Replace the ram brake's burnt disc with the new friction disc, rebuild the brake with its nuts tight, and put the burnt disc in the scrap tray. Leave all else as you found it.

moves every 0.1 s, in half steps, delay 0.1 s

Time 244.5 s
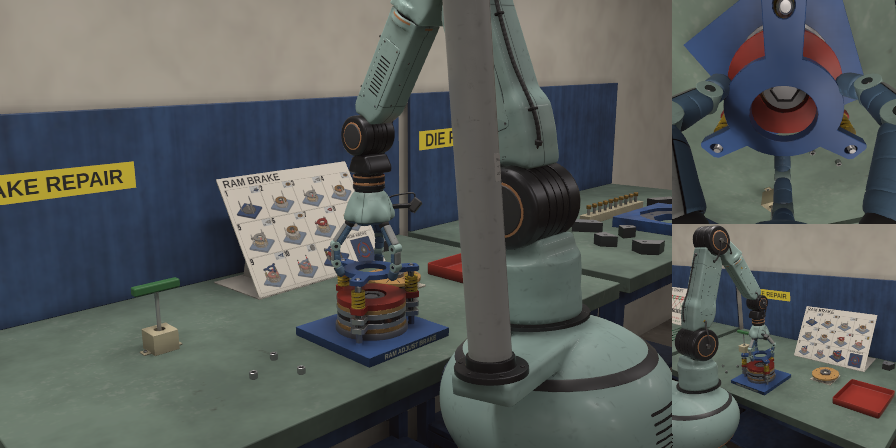C512 R516588556500600501466501406097t500443647i549527647m451526647e550458511

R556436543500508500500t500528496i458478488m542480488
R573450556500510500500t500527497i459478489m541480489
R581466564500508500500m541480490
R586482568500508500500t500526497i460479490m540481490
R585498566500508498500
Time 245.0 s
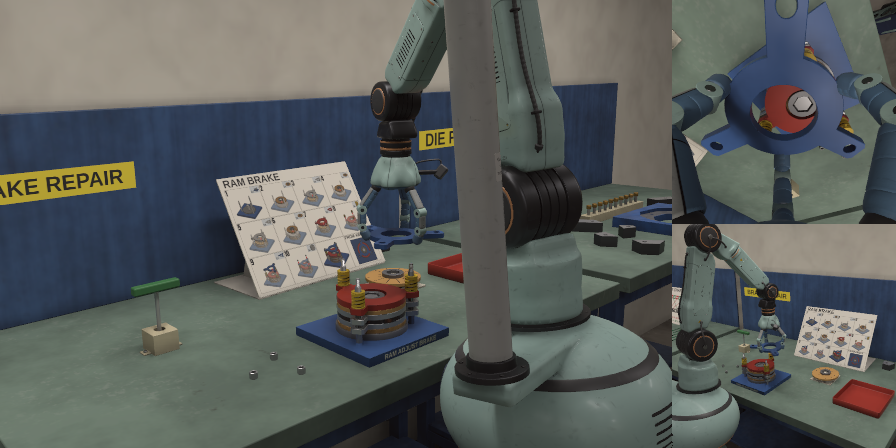C512 R531574567499600501461500408097t500443647i550527647m450526647e558455505

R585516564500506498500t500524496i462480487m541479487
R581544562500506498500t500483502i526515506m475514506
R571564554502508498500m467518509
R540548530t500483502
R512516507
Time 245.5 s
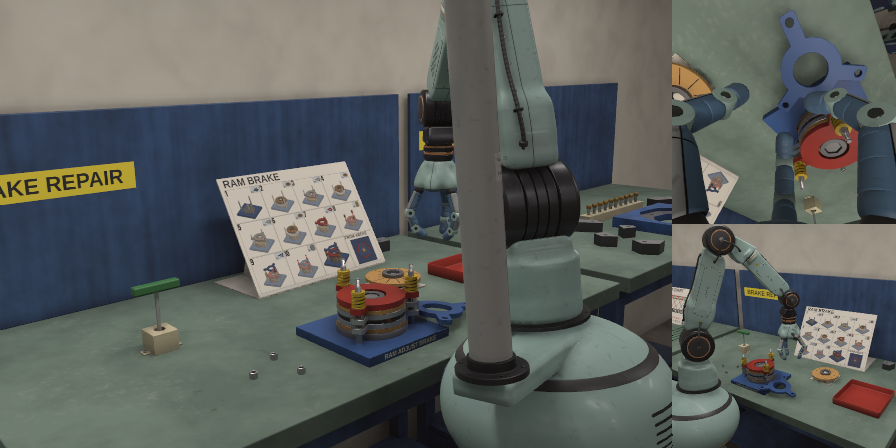C512 R553581584499600500454499411066t500453647i533519646m467519646e559459520

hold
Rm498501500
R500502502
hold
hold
